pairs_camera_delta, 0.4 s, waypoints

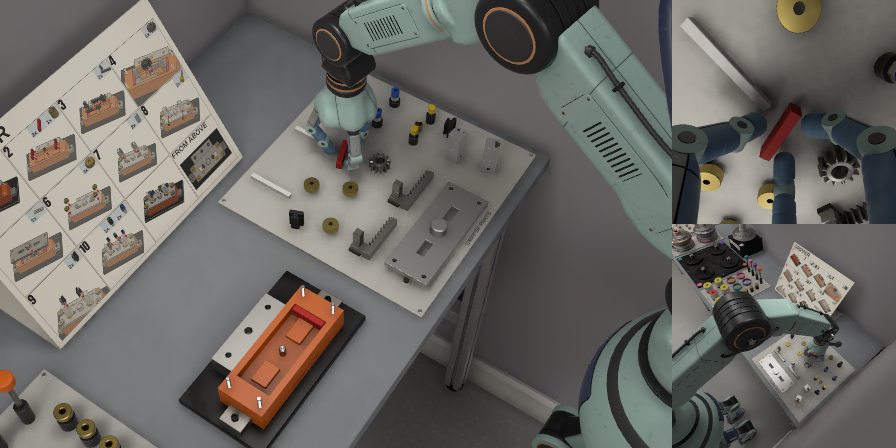R 14 -119 1480, -1 58 81, 97 19 -13, 31, tips 0 -23 147, 20 12 146, -20 12 146. Base. Camera 1153, 0 -58 -81

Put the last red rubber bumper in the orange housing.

position x=+0 y=+0 z=+0 grip=-9 thumb thumb_x=+0 thumb_y=+4 thumb_z=+0 index index_x=-4 index_y=-2 index_z=+0 middle middle_x=+4 middle_y=-2 middle_z=+0
